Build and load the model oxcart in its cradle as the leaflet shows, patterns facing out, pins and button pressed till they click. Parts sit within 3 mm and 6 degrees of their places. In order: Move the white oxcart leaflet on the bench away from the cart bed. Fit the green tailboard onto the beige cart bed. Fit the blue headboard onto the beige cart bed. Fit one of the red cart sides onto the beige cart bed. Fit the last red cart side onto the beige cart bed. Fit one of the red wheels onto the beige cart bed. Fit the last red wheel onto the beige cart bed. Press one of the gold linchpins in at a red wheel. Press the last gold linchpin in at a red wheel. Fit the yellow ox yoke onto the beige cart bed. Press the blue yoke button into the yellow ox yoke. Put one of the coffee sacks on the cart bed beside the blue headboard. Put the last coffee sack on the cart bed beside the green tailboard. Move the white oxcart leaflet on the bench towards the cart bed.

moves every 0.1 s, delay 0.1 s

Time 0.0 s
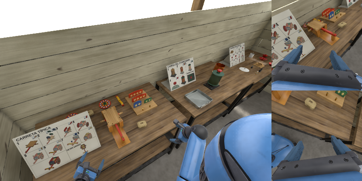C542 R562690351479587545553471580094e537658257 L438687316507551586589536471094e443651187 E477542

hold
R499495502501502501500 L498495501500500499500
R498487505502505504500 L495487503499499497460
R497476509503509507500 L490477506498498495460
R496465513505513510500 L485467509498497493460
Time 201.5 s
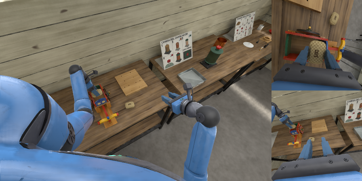C555 R535633334462557573588500547033e550653233 L425692380533594493545478413054e433641309 E521555

L501519499
L500515499501499500500
L500512498
L501510498
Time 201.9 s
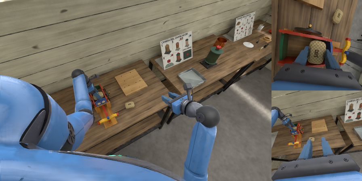C555 R535633334462557573588500547033e550653233 L425701380533594494545479413054e433641308 E521555

L501509499
L501510499
L500510499
L500509499
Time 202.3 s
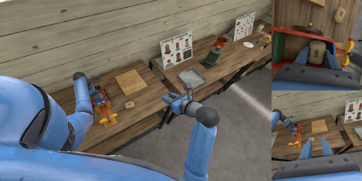C555 R535633334462557573588500547033e550653233 L426705379533594494545479413054e433642308 E521555

L500505499
hold
hold
L500500500499500500514
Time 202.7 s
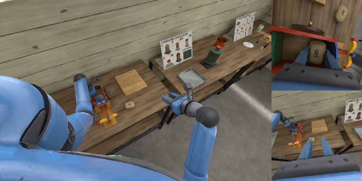C555 R535633334462557573588500547033e550653233 L426708379533594495545479413054e433642308 E521555

L500500500499500500505
hold
hold
hold
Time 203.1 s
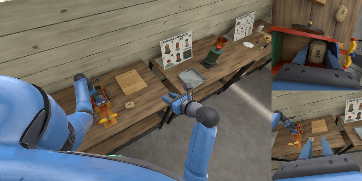C555 R535633334462557573588500547033e550653233 L426708379533594494545479413068e433641308 E521555

hold
hold
L500500500
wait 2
L498493500
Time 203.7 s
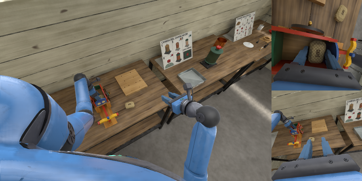C555 R535633334462557573588500547033e550653233 L426708379533594494545478413059e433641308 E521555

L495485501
L493479501
L492476501
L494475501
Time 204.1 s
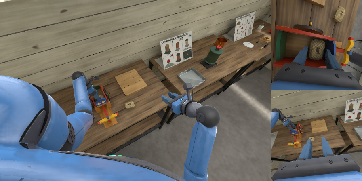C555 R535633334462557573588500547033e550653233 L424702379533594494545479413059e433641308 E521555

L500476501500501500500
L515481499502502501500
L532486497503503501521
L546491496503504501500
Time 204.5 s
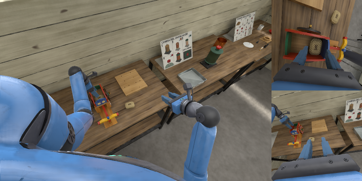C555 R535633334462557573588500547033e550653233 L425692379532595495544480413059e434642307 E521555

L553495496504505502500
L555502495504505502500
L555508495504505501500
L553516495504505501500
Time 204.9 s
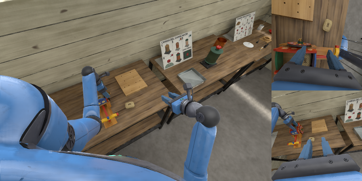C555 R535633334462557573588500547033e550653233 L447690377529596498539487409078e443646300 E521555

L550524496505505501500
L546530496505505501500
L541534497504505501500
L534534497504505501500
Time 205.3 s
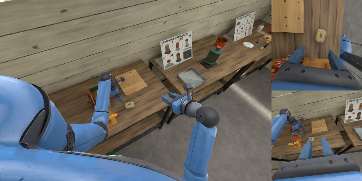C555 R535633334462557573588500547033e550653233 L469700375527596503531494405080e450649293 E521555

L527531498504504501500
L518525499503503501500
L511517499
L505508500
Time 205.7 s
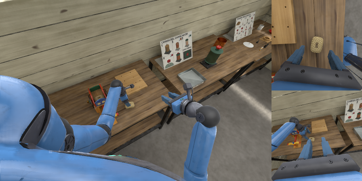C555 R535633334462557573588500547033e550653233 L482714373525597506525499403080e453650291 E521555

L501502501501500500500
hold
hold
hold
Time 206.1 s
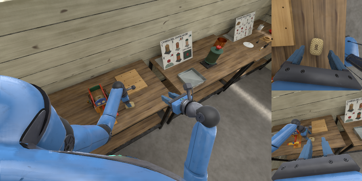C555 R535633334462557573588500547033e550653233 L483716373525597507525500403080e454650291 E521555

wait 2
L501508500
L502515500500501500500
L503518500
L503519501
